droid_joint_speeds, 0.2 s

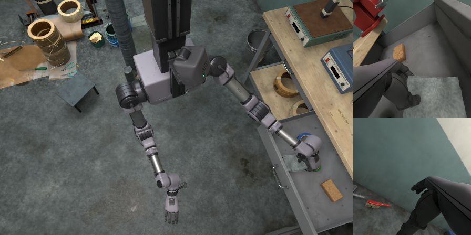R joints 8 -2 80 142 35 -145, 587 -213 635, 34 -22 -91, 88 -26 39, 96, tips 15 -12 123, 26 105 124, 5 106 125, -16 106 122, -40 102 103. L joints 50 29 38 20 -62 -3, 624 586 781, -13 -5 -99, -93 -34 14, 33, tips 15 -23 124, 23 -71 125, 5 -71 125, -13 -70 122, -33 -71 109. Torso joints 365. Base. Camera 605 -202 2186, -35 14 -93, 37 93 0

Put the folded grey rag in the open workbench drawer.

[-0.01, 0.00, 0.01, 0.00, 0.00, 0.00, 0.00, 0.000, 0.000, 0.000, 0.000, 0.000, 0.000, 0.000, 0.000, 0.000, 0.000, 0.000, 0.000, 0.000, 0.000, 0.000, 0.23, 0.03, -0.03, -0.06, -0.20, -0.03, 0.66, 0.000, 0.000, 0.000, 0.000, 0.000, 0.000, 0.000, 0.000, 0.000, 0.000, 0.000, 0.000, 0.000, 0.000, 0.000, -0.001, 0.000, 0.000, 0.00]
